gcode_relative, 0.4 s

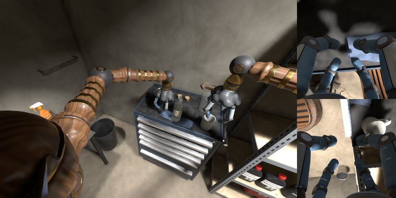R 670 -115 1207, 0 0 -100, 61 -79 0, 64, tips 0 -42 179, 42 0 179, 0 42 179, -42 0 179. L 794 220 1017, 0 5 -100, 57 -82 -4, 47, tips 0 34 179, 33 0 179, 0 -33 179, -33 0 178. Camera 116 35 1698, 69 32 -65, 42 -91 0

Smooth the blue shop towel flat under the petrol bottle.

T1 G91 G1 X0.0 Y0.1 Z0.0 A0.0 B0.0 C0.0 S63.6
T2 G91 G1 X-13.0 Y4.0 Z-26.1 A0.0 B0.0 C0.0 S47.6
